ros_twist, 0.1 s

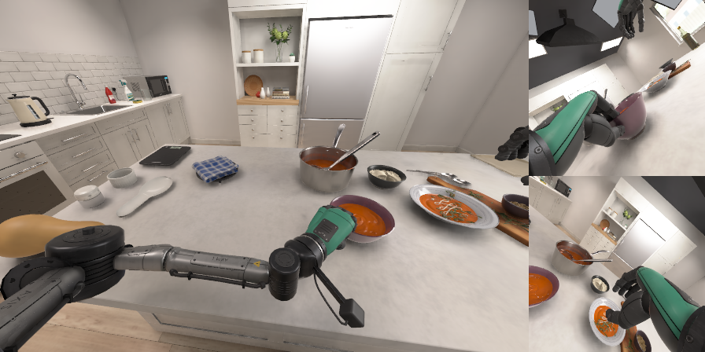R 466 -393 250, 41 8 -91, 90 14 42, 35, tips 15 22 125, 21 72 126, 4 73 125, -12 73 122, -28 74 109. L 462 -150 60, 56 -48 -68, -50 45 -74, 0, tips 15 -37 124, 20 -51 125, 4 -51 124, -13 -57 122, -28 -64 109. Camera 150 11 404, 84 11 -53, 12 -99 -2

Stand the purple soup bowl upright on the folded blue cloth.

right_twist: {linear: {x: 0.000, y: 0.000, z: 0.000}, angular: {x: 0.00, y: 0.00, z: 0.00}}
right_gripper: {position: 0.035}
right_thumb: {thumb_x: 0.000, thumb_y: 0.000, thumb_z: 0.000}
right_index: {index_x: 0.000, index_y: 0.000, index_z: 0.000}
right_middle: {middle_x: 0.000, middle_y: 0.000, middle_z: 0.000}
right_ring: {ring_x: 0.000, ring_y: 0.000, ring_z: 0.000}
right_little: {little_x: 0.000, little_y: 0.000, little_z: 0.000}
left_twist: {linear: {x: -0.012, y: 0.004, z: 0.009}, angular: {x: -0.06, y: -0.32, z: 0.08}}
left_gripper: {position: 0.000}
left_thumb: {thumb_x: 0.000, thumb_y: 0.000, thumb_z: 0.000}
left_index: {index_x: 0.000, index_y: 0.000, index_z: 0.000}
left_middle: {middle_x: 0.000, middle_y: 0.000, middle_z: 0.000}
left_ring: {ring_x: 0.000, ring_y: 0.000, ring_z: 0.000}
left_little: {little_x: 0.000, little_y: 0.000, little_z: 0.000}
